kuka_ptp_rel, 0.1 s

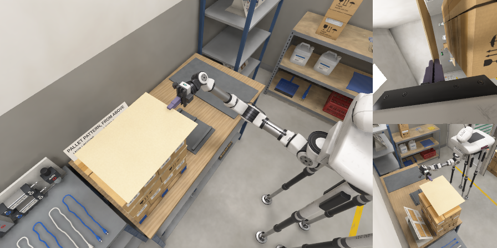R joints 11 84 -37 61 118 -66 -135, 863 306 1361, 1 100 -2, -1 -2 -100, 2. Torso joints 686. Base. Camera 461 725 2081, 34 -45 -83, -80 -60 0

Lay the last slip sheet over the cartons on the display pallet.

PTP_REL {A1 0.10, A2 -0.03, A3 0.05, A4 0.12, A5 0.03, A6 -0.02, A7 0.05}
GRIP(0.0)
SET_base({forward 13.6, left 0.2, turn_left 0.02})
